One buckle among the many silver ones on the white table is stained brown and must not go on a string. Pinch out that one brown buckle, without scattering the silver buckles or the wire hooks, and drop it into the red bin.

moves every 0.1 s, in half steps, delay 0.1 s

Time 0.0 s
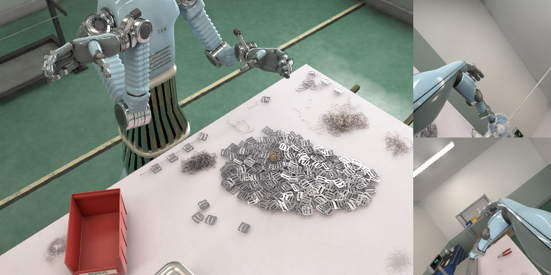C547 R412670466519515403405479478108t516523626i525655627m507655627r489656622l472656603e428746508 L531718525449484416417537543108t516477626i525345627m507345627r489344622l472344603e498785634

hold
Ri499500500m500498500
Ri497500500m499478502r500488503l500497502
Ri494500500m498444491r499453501l502470515
Ri493500500m500428471r500422477l507429508
Rm502442455r502427450l509414472
Ri497500500r502459454l504443448
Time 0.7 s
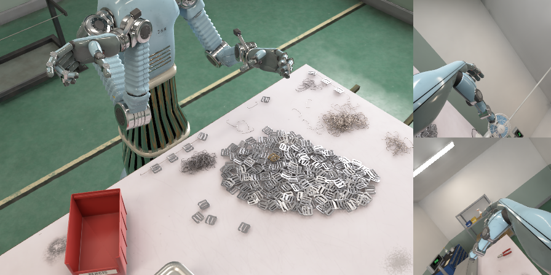C547 R412670466519515403405479478078t516522627i517655627m506578599r489576599l478581609e428746508 L531718525449484416417537543108t516477626i525345627m507345627r489344622l472344603e498785634

Rr501488478l502479459
Rm500498495r501499496l500498481
Rr501499497l501499493
R506506501501498502500t500507501i500490500r500499495l501500495e509508509
R521522505502490503500t500512500i500488500e525528531
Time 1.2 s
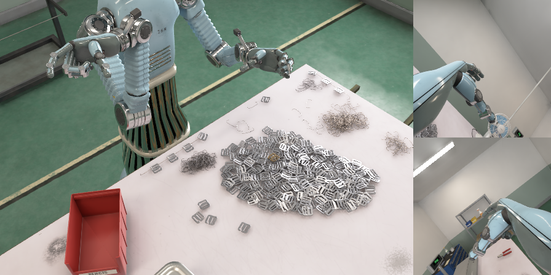C547 R413671466520515403405478477070t516524627i516653627m507569582r491563574l479560564e429747508 L531718525449484416417537543108t516477626i525345627m507345627r489344622l472344603e498785634

R539538507503480505500i500488500r500500498e523544543
R555554508505474507500t500511500i500488500e504556544
R565566508506468508500t500509500i500488500e482560537
R569572510507466510500t500507501i500488500e475562537
R569572510507466510500i500488500e477562543
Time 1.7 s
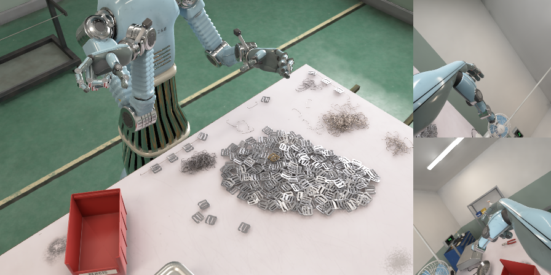C547 R429687468542521412416474453043t516541629i516631627m507569582r491563572l479561563e428762520 L531718525449484416417537543108t516477626i525345627m507345627r489344622l472344603e498785634

R571570511507466510500i500488500e476560549
R571572511507466510500t500504498i500495500e463554541
R570572512507466510500t500506500i500496500e446546524
R567572511507464510500t500512500e435538512
R567572511507464510500t500512500e439536518
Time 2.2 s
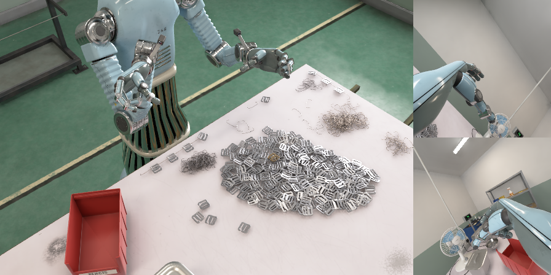C547 R450707472565531431438470428031t516548628i516620627m507569582r491563572l479561563e416776529 L531718525449484416417537543108t516477626i525345627m507345627r489344622l472344603e498785634

R568572513507464510500t500511499e449534531
R570572512507464510500t500501500i501495500m500499499r500500498l501500499e453530534
R570572509507466510500t499502500i500499500m500499500r500500499l501500500e454526528
R570572509505466511500t499502500i500501500e455520520
R571572511507464510500e463518524
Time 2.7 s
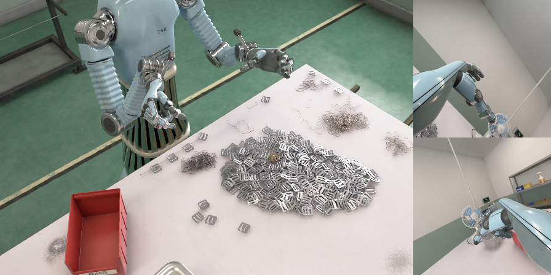C547 R470728476580542457467471410021t517556628i516618627m507569582r491563572l480561562e404784537 L531718525449484416417537543108t516477626i525345627m507345627r489344622l472344603e498785634

R572574512507464510500e469514525
R572572512505466511500e466508512
R571574511505466511500e468502496
R570574509507466510500e472498488
R571572511507464510500e479492481
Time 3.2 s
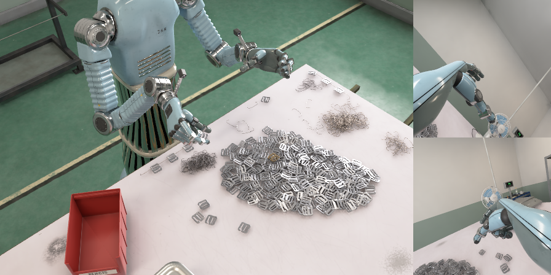C547 R490749481585551488501475403021t517557628i516619627m507569582r491563572l480561562e396786539 L531718525449484416417537543108t516477626i525345627m507345627r489344622l472344603e498785634

R572570512507464510500e483488473
R571572511507466510500e490484468
R571572511505466511500e495480462
R571572511504466509500e502476457
R572572512506466508500
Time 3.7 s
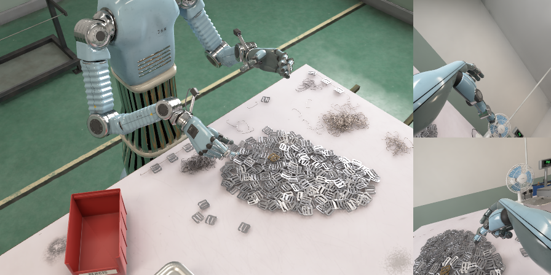C547 R510769486579559518534483408021t517557628i516619627m507569582r491563572l480561562e394781531 L531718525449484416417537543108t516477626i525345627m507345627r489344622l472344603e498785634

R572572512505466511500
R570570512505468511500
R562564512504470509500
R552552507503474508500
R538538502502482506500
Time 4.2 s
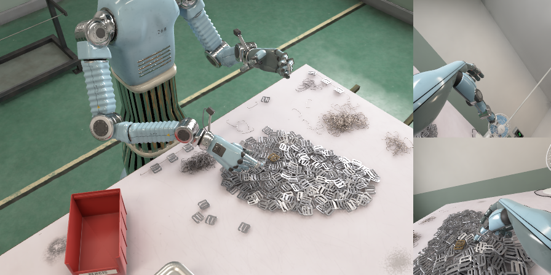C547 R528788492564563543561491421021t517557628i516619627m507569582r491563572l480561562e402772519 L531718525449484416417537543108t516477626i525345627m507345627r489344622l472344603e498785634

R526524499501488504500
R513510498
R502500496
hold
hold
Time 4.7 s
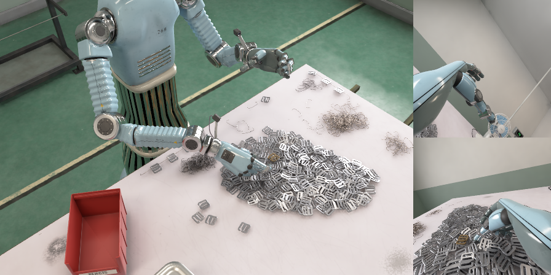C547 R531792492561564547565493425021t517557628i516619627m507569582r491563572l480561562e405768515 L531718525449483416417537543108t516477626i525345627m507345627r489344622l472344603e498785634

hold
R513498511498500504500
R526498523496502508500
R534500530494502509500
R533504533491502509500
R533508533491502509500e538504519
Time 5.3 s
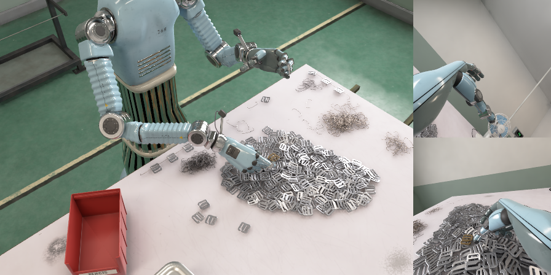C547 R537792497558569544565494424021t517557628i516619627m507569582r491563572l480561562e412770519 L531718525449483416417537543108t516477626i525345627m507345627r489344622l472344603e498785634

R531514530491502509500
R525524524495502506500
R517530517
R509530509
R502522503
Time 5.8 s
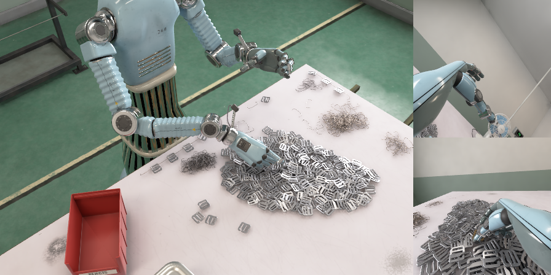C547 R544799503554574540565494424021t517557628i516619627m507569582r491563572l480561562e419772525 L531718525449483416417537543108t516477626i525345627m507345627r489344622l472344603e498785634

R498510501498500501500
hold
R500500500500500500500
hold
hold
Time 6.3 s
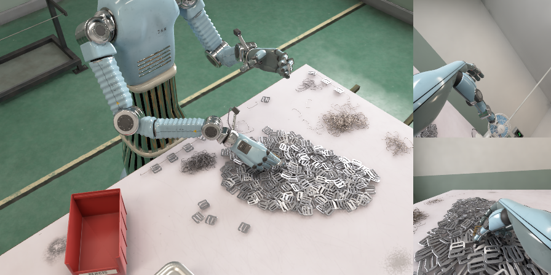C547 R544801503554574540565494424021t517557628i516619627m507569582r491563572l480561562e419772525 L531718525449483416417537543108t516477626i525345627m507345627r489344622l472344603e498785634

hold
R500502500t499504499i500495500
R502502499
Rt499505499i500495500
R500500500t499505499i500495500
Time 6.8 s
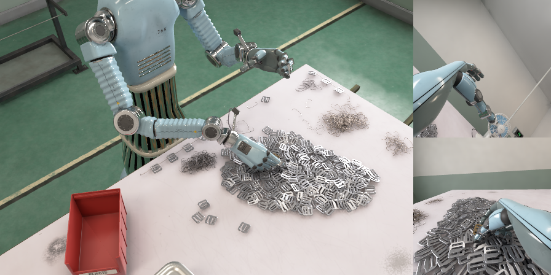C547 R544801503554574540565494424015t517561627i516615627m507569582r491563572l480561562e420772525 L531718525449484416417537543108t516477626i525345627m507345627r489344622l472344603e498785634

Rt499505499i500495500
Rt499505499i500495500
Rt499501500i500499500
Rt499502500i500497500m500499498r499500498l500500499
Rt500503500i501496499m501499496r500499496l501500496
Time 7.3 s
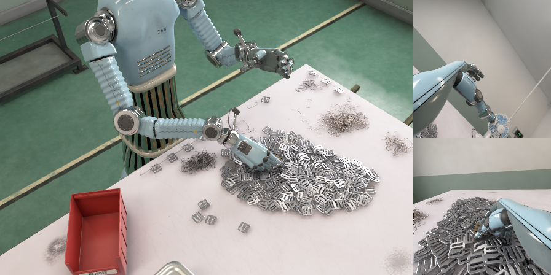C547 R544801503554574540565494424009t517565627i516611627m507569582r491563572l480561562e420772525 L531718525449483416417537543108t516477626i525345627m507345627r489344622l472344603e498785634

hold
Rt499502500i500497500m501499496r500500496l501500496
Rr500500496l500500497
Rl500500497
Rm500499496r499501497l500501498
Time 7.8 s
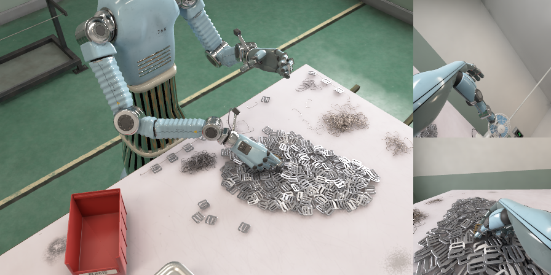C547 R544801503554574540565494424008t518565627i516610627m507569581r491562566l479561556e420772525 L531718525449483416417537543108t516477626i525345627m507345627r489344622l472344603e498785634

hold
R500492500
R500478500
R500454500t499505499i501495499m501499496r500501499
R499436498
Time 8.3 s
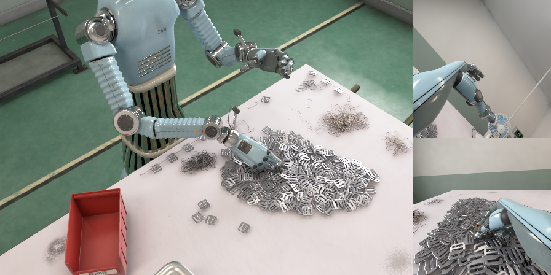C547 R544798503554574540564494424008t517565627i516610628m507568580r490563564l479562555e419771524 L531718525449483416417537543108t516477626i525345627m507345627r489344622l472344603e498785634

R499452498i501495499
R500482500t499504499i500496500m500499496r500501499l501500499
Rt499504499i500496500m500499496r499501498
Rt499502502i500496501m500500503r500500509l501499508
Rt499502500i500496501
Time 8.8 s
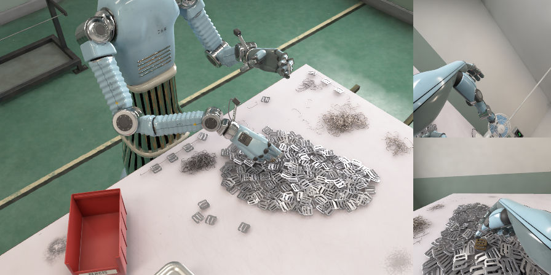C547 R544790503554574540564494424000t517570626i517604627m507569578r490564562l479562554e420769522 L531718525449484416417537543108t516477626i525345627m507345627r489344622l472344603e498785634

Rt499503500i501496501
Ri500495500
Ri501494499
R498500501i500494500
Rt498501500i500498500
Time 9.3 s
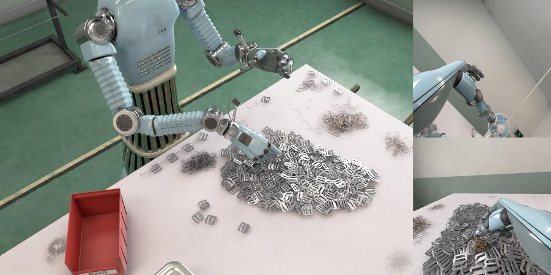C547 R544790503554574540565494424000t518575627i518599628m507567582r491563572l479561563e420769522 L531718525449483416417537543108t516477626i525345627m507345627r489344622l472344603e498785634

R498504501497500500500t497495502i498515500
R498512504494500499500t498487501i499520499
R499522508493498500500t498489500
R497528510488498501500t499493500
R497532507487498499500t499493500i500502500
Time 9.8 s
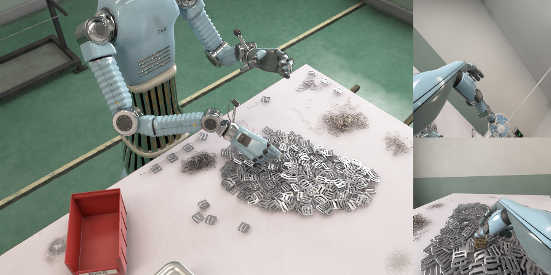C547 R544793504554576537565490425011t517566628i516617627m507569582r491563572l479561563e419772525 L531718525449483416417537543108t516477626i525345627m507345627r489344622l472344603e498785634

R498532504492498499500
R498530501496500501500t499494499
R500522503t500501498
R500510503
hold
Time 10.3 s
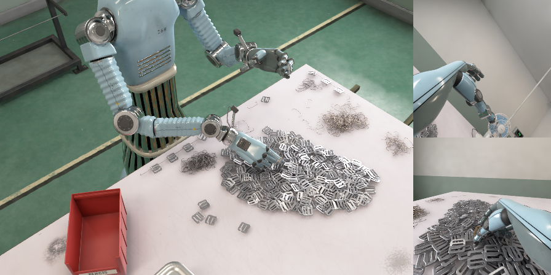C547 R543801505553578533566486426021t516557628i516618627m507570582r491563572l479561563e419774528 L531718525449484416417537543108t516477626i525345627m507345627r489344622l472344603e498785634

R499500498
hold
Rt499501500
hold
Rt499505499i500495500
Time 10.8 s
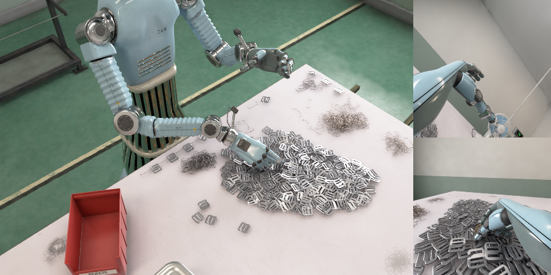C547 R543801505553578533566486426019t517559627i516618627m507570582r491563572l479561563e419774528 L531718525449483416417537543108t516477626i525345627m507345627r489344622l472344603e498785634

hold
Ri500495500
Rt499505499i500495500
Rt499505499i500495500
Rt499501500i500499500
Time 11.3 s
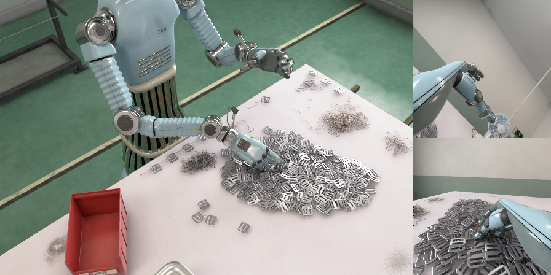C547 R543801504553578532566486426010t517565627i516612627m507570582r491563572l479561563e418774528 L531718525449483416417537543108t516477626i525345627m507345627r489344622l472344603e498785634

Rt499502500i500497500m500499498r500500498l501500499
Ri500496499m500499496r500499496l501500496
Rt500504499
Ri501496499m501499496r500500496l501500496
Ri501496500m501499496r500500496l501500497
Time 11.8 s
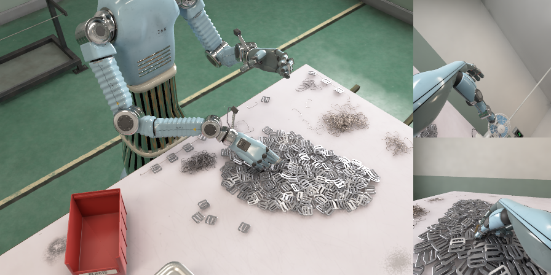C547 R543801504553578532566486426009t517565627i516611627m507569580r491562568l480561559e418774528 L531718525449483416417537543108t516477626i525345627m507345627r489344622l472344603e498785634

Rt499503500m501499496r499500496l500500497
Rm500499496r499500496l500500497
hold
Rm500499496r500501497l500501497
hold
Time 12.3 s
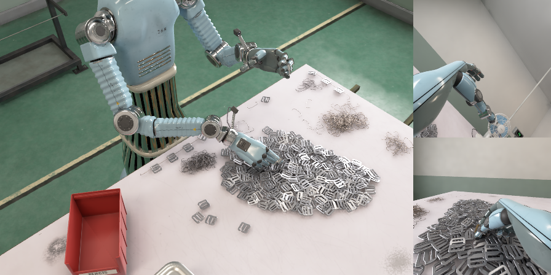C547 R543801504553578532566486426008t517566627i516611627m507569579r490562563l479561555e418774528 L531718525449483416417537543108t516477626i525345627m507345627r489344622l472344603e498785634

hold
Rm501499496r499502498
hold
R500498500
R500488500
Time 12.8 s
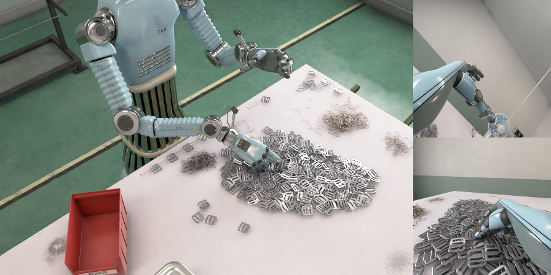C547 R543801504553578533566486426007t517566627i516611627m507568578r490564560l478562553e419774528 L531718525449483416417537543108t516477626i525345627m507345627r489344622l472344603e498785634

R500474500
R500452500
R500438500
R501456502
Re499492488
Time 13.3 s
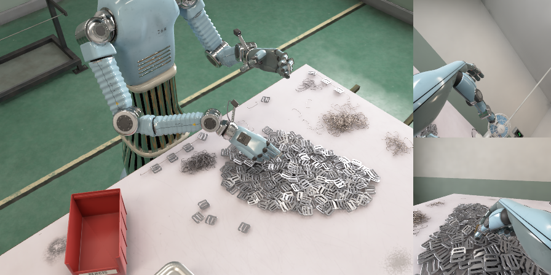C547 R543790504554578532565486426007t517566627i516611627m507568578r490564560l478562553e419772525 L531718525449483416417537543108t516477626i525345627m507345627r489344622l472344603e498785634

hold
hold
R483472493500506497500
R464446484502512496500
R445432475502516496500
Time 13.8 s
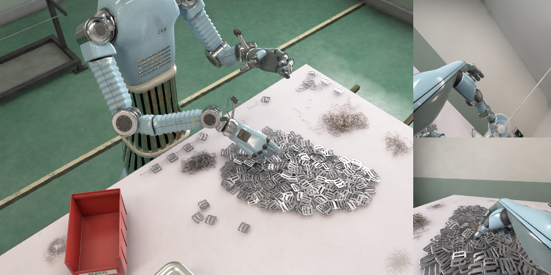C547 R541786503555577531563485424007t517566627i516611627m507568578r490564560l478562553e416772523 L531718525449483416417537543108t516477626i525345627m507345627r489344622l472344603e498785634

R431432465504520495500
R422436462504520495500
R417446459505520497500e449502487
R413454456505520497500e447500488
R412458455504522495500e445502492
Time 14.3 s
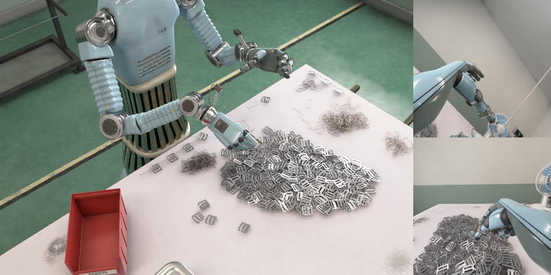C547 R521769493564574522547486413007t517566627i516611627m507568578r490564560l478562553e403774521 L531718525449483416418537543108t516477626i525345627m507345627r489344622l472344603e498785634

R409466454504522495500
R405470452503520498500
R405474452503520498500
R405478452504522495500e440500501
R405482452504522495500e436498503
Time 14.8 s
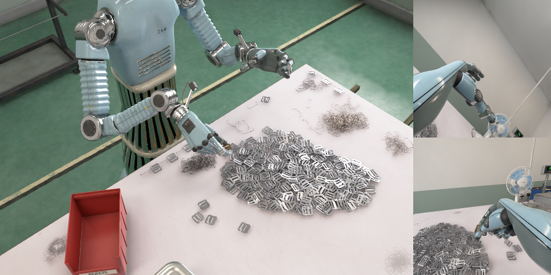C547 R496760480570570511528487405007t517566627i516611627m507568578r490564560l478562553e387774521 L531718525449484416418537543108t516477626i525345627m507345627r489344622l472344603e498785634

R402484452504520495500e437496508
R400488453504520495500e438498512
R402494455504522495500e440498516
R402498452503522498500e441496520
R404500451503522498500e442494522
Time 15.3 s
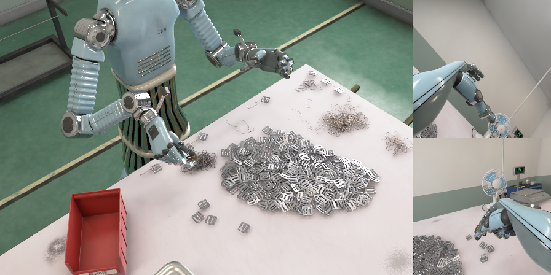C547 R469757467575567499508490401007t517566627i516611627m507568578r490564560l478562553e370773525 L531718525449484416417537543108t516477626i525345627m507345627r489344622l472344603e498785634

R404504451504522495500e446494524
R404506451504522495500e450496526
R405508452504522495500e455496527
R405510452502522496500
R406512454502522496500
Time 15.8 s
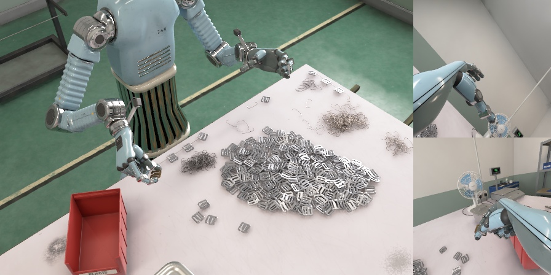C547 R443758452576563487488494401007t517566627i516611627m507568578r490564560l478562553e356772532 L531718525449484416417537543108t516477626i525345627m507345627r489344622l472344603e498785634

R406516454505522497500
R408520453505522497500e472496522
R409522454502522496500e476498522
R416522457502520496500e482502520
R425524463502518496500e490502517
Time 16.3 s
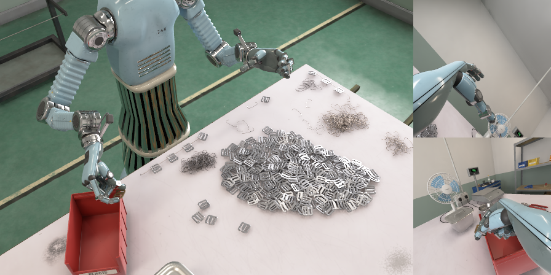C547 R417763439575561474469498405007t517566627i516611627m507568578r490564560l478562553e349771538 L531718525449484416417537543108t516477626i525345627m507345627r489344622l472344603e498785634

R440520471500516497500e494502512
R456516480502512499500e497502507
R477508489
hold
R500500500500502500500t498503499i501495499m501499496
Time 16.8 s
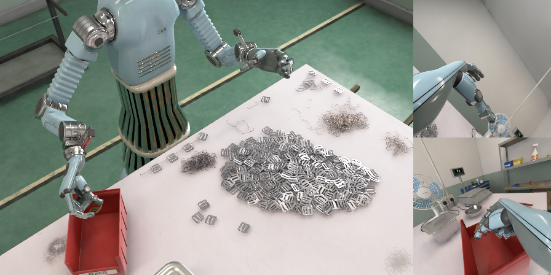C547 R405767433573560468460500408007t517566627i516611627m507568578r490564560l478562553e347771540 L531718525449484416417537543108t516477626i525345627m507345627r489344622l472344603e498785634

hold
Rt498502500i500496500m500499497
Rt500501500i500499500m500500499
Rt501499500i500502500m500500501
Rt500497500i500504500
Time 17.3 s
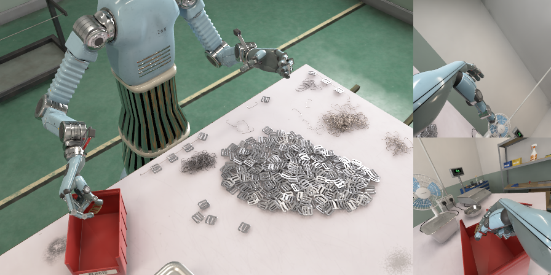C547 R405767433573560467459500409008t517565627i516611627m506568578r490564560l478562553e348771540 L531718525449484416417537543108t516477626i525345627m507345627r489344622l472344603e498785634

Rt500495500i500505500
Rt499484501i500516500m500500501r500500502l500500502
Rt499483501i500521500r501496506l501499507
Rt498483500i500516500m500501501r501497506
Rr500498505l501500504
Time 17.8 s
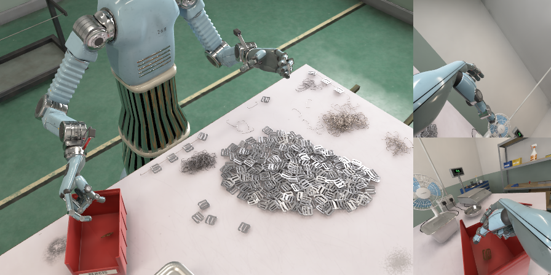C547 R405767433573560467459500409033t517550628i516631628m506568581r491562564l479561557e348771540 L531718525449484416417537543108t516477626i525345627m507345627r489344622l472344603e498785634

Rl501500502
Rr500500503l501500502
Rm501500500r500500503
Rl501500502
Rr500501502
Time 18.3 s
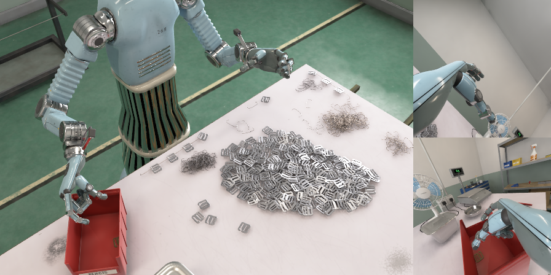C547 R405767433573560467459500409042t516543628i516635628m507568581r491561570l479561562e348771540 L531718525449484416417537543108t516477626i525345627m507345627r489344622l472344603e498785634

R500498500
R501482502
R501460502r499501501
R498440501
R498428501
R500434500e490466468
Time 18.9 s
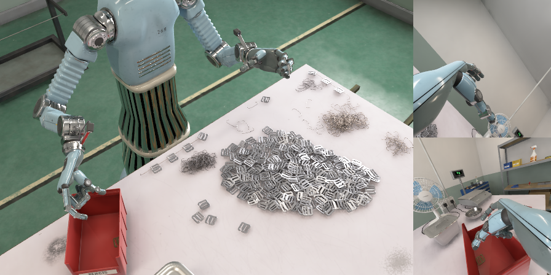C547 R405757433573560467459500409042t517543628i516635628m507568581r490562571l479561563e347767535 L531718525449483416417537543108t516477626i525345627m507345627r489344622l472344603e498785634

R502450499
R500474500
R500490500
R500498500
hold
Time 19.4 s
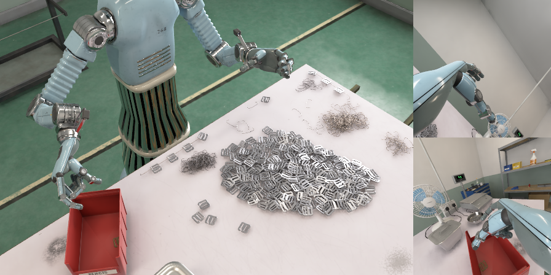C547 R405748433573560467459500409042t517543628i516635628m507568581r490563571l479561563e346763531 L531718525449484416417537543108t516477626i525345627m507345627r489344622l472344603e498785634

hold
hold
hold
hold
hold
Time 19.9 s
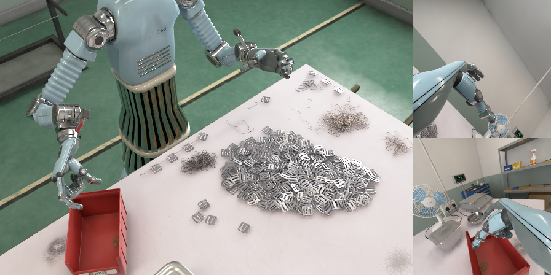C547 R405748433573560467459500409042t517543628i516635628m507568581r490563571l479561563e346763531 L531718525449484416417537543108t516477626i525345627m507345627r489344622l472344603e498785634

hold
hold
hold
hold
hold
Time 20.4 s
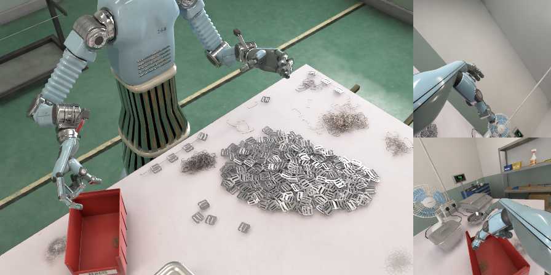C547 R405748433573560467459500409042t517543628i516635628m507568581r490563571l479561563e346763531 L531718525449484416417537543108t516477626i525345627m507345627r489344622l472344603e498785634

done
